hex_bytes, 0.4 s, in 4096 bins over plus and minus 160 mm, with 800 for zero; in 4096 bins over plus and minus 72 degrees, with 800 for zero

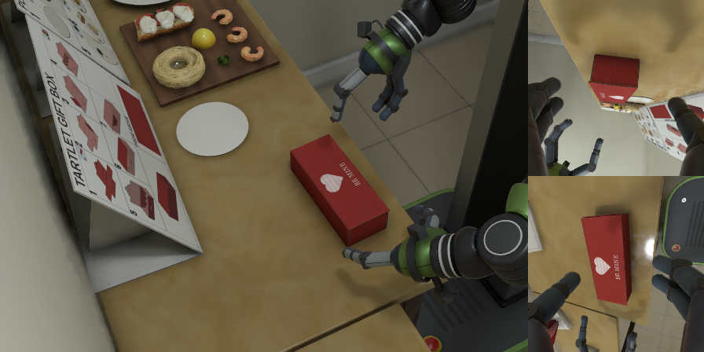R 106 861 813, -33 93 -18, 82 38 43, 79, tips 0 -48 145, 12 47 146, -12 47 147. L 134 924 603, -32 64 70, -89 4 -45, 116, tips 0 67 145, 12 -66 146, -12 -66 146. Base. Camera 1014, -5 78 62, 100 7 0

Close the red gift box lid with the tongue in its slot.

done
